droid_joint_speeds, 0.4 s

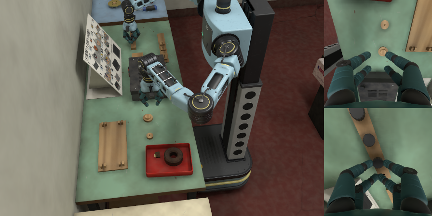R joints 72 70 -89 81 86 -73 -148, 477 -453 863, 0 0 -100, -94 35 0, 19, tips 18 -17 130, 19 18 131, -19 6 131, -19 -6 131. L joints 70 58 -70 122 82 -98 -119, 403 204 974, 0 0 -100, 100 0 0, 31, tips 19 23 131, 19 -23 131, -19 -24 131, -19 23 131. Torso joints 720. Base. Camera 428 1248 2030, -5 -68 -73, -99 11 -4

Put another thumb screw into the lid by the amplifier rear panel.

[0.27, 0.08, 0.20, 0.37, 0.01, -0.48, 0.24, 0.96, 0.000, 0.000, 0.000, 0.000, 0.000, 0.000, 0.000, 0.000, 0.000, 0.000, 0.000, 0.000, 0.00, 0.00, 0.00, 0.00, 0.00, 0.00, 0.00, 0.72, 0.000, 0.000, 0.000, 0.000, 0.000, 0.000, 0.000, 0.000, 0.000, 0.000, 0.000, 0.000, 0.000, 0.000, 0.000, 0.000]
